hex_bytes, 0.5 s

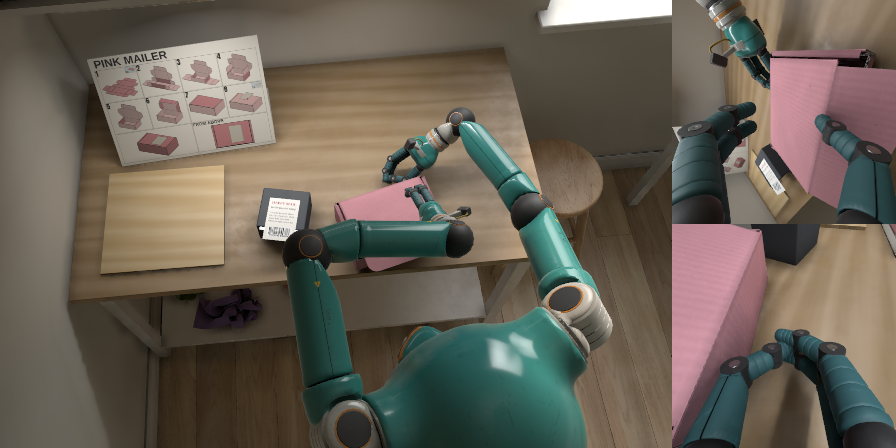R 97 1455 834, -74 57 -35, -43 0 90, 0, tips 0 2 141, 12 -2 144, -12 0 143. L 151 1327 679, -23 72 66, 23 69 -68, 65, tips 0 44 145, 12 -38 146, -12 -39 147. Base. Camera 2286, -2 90 44, 100 3 0

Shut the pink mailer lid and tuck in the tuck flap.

7F87FD8008088037F7FFF8008008008008008008008008007FD5FF7296D68017F95F28008A2805800782801800786801800800800
